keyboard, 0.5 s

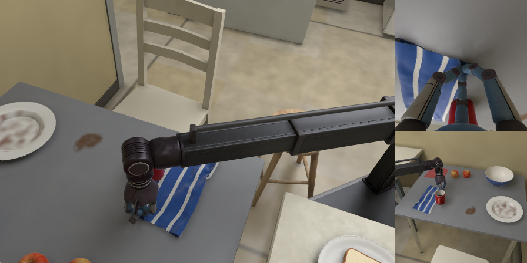R -110 876 496, 0 100 0, -82 -1 57, 0, tips 0 -4 148, 10 5 147, -4 6 149. Camera 897, 4 73 68, 100 -5 0

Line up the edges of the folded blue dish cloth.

> z43 thumb 0 -49 12 index 40 23 16 middle -49 27 19
